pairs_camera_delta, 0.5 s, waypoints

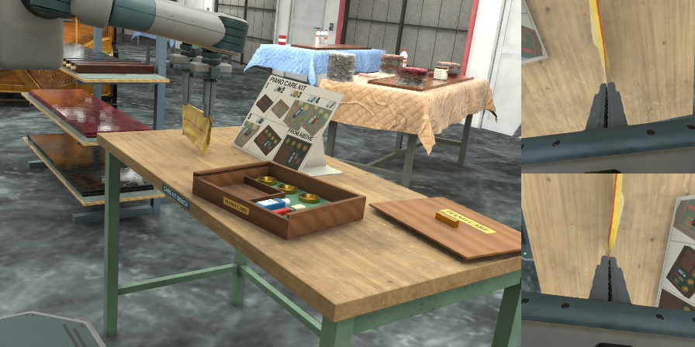R -174 -198 1942, -9 96 28, 90 -4 43, 2. L -268 -259 2116, -10 95 28, -88 5 -47, 2. Base. Camera 526, 9 -96 -28

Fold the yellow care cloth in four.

R: position x=-7 y=+12 z=+2 rotation rx=+0.7 ry=+0.3 rz=-1.2 grip=-2 | L: position x=-8 y=+13 z=-1 rotation rx=+0.7 ry=+0.4 rz=-1.1 grip=-2 | base forward=+0 left=+0 turn_left=+0.0
